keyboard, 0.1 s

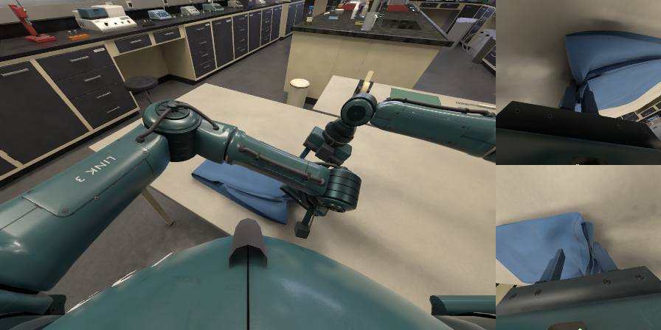R 187 389 338, -28 96 1, 82 25 -51, 54. L 121 425 258, -18 87 46, -78 -41 48, 11. Base. Head 0 48. Camera 451, 0 74 67, 100 0 0

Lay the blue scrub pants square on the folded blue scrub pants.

L> x5
